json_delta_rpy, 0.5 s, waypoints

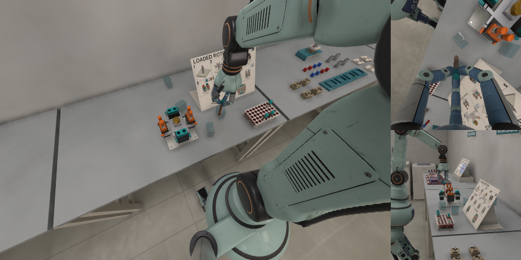R 324 -80 250, 1 -1 -100, 100 2 1, 10, tips 0 -12 146, 11 7 146, -12 7 146. Base. Camera 31 182 665, 45 -21 -87, -42 -91 0

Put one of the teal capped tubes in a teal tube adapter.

{"arm": {"position": {"x": 0.1, "y": 143.2, "z": 10.0}, "rotation": {"roll": 1.2, "pitch": 0.2, "yaw": 42.6}, "grip": 0.00, "thumb": {"thumb_x": 0.0, "thumb_y": 10.9, "thumb_z": -6.3}, "index": {"index_x": -13.8, "index_y": -7.8, "index_z": -9.0}, "middle": {"middle_x": 14.6, "middle_y": -8.6, "middle_z": -9.1}}, "base": {"forward": 0.7, "left": 0.2, "turn_left": 0.0}}
